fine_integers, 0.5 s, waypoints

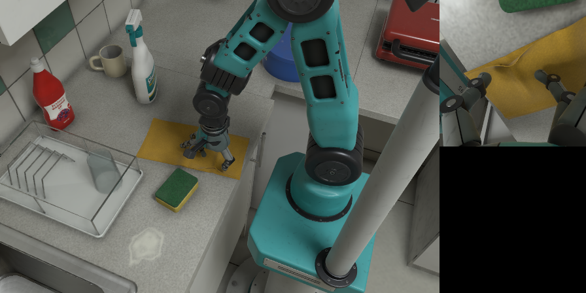R 286 35 36, 1 -1 -100, 97 -26 1, 51, tips 0 -34 121, 19 86 109, 0 32 123, -19 86 109. Camera 47 579 833, 24 -58 -78, -92 -39 0
28638,3462,3626,24781,19065,-25,5125,0,-3355,12142,1935,8573,10871,0,3250,12347,-1934,8573,10871

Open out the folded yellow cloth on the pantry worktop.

28659,3668,1645,20637,23792,-200,4935,0,-3255,12142,1935,8647,10794,0,3150,12247,-1935,8647,10794
